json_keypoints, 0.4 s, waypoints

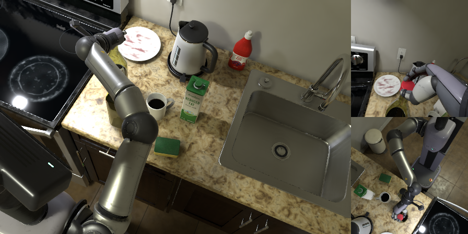R 634 107 1232, 44 40 -81, 79 -60 14, 21, tips 10 23 103, 21 52 104, 7 62 106, -8 36 47. Camera -13 -303 2091, 47 10 -88, 38 -92 9
{"arm": {"points": [581.2, 58.9, 1328.8, 617.4, 118.8, 1229.2, 650.0, 94.3, 1234.8], "thumb": [10.3, 23.1, 102.8], "index": [20.6, 51.7, 104.0], "middle": [6.6, 62.1, 105.9], "ring": [-8.4, 35.8, 47.1]}}

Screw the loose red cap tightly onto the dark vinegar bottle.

{"arm": {"points": [578.7, 80.1, 1301.0, 631.8, 117.0, 1199.1, 646.2, 95.4, 1202.1], "thumb": [16.8, 54.8, 87.9], "index": [16.8, 35.3, 97.8], "middle": [4.5, 39.5, 96.2], "ring": [-8.4, 35.9, 47.0]}}
